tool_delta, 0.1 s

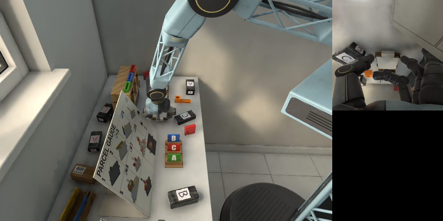R -38 791 842, 2 93 37, -100 1 3, 72, tips 0 -49 176, 30 98 175, 0 47 178, -30 -26 143. Base. Camera 840, 0 67 74, 100 0 0

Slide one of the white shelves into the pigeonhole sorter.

R504502514500500500501t500500500i500499500m500500500r500499494
